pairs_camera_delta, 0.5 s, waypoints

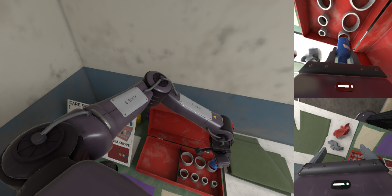R 438 348 149, 0 73 68, -100 3 -3, 110. L 354 312 642, 32 70 64, 5 -68 73, 40. Base. Head 43 43. Camera 769, 0 -73 -68

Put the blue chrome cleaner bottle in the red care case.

R: position x=+0 y=+0 z=+0 rotation rx=-0.2 ry=-0.2 rz=-0.3 | L: position x=-2 y=-1 z=+1 grip=-12 | base forward=+0 left=+0 turn_left=+0.0 | head pan=+0.0 tilt=+0.1
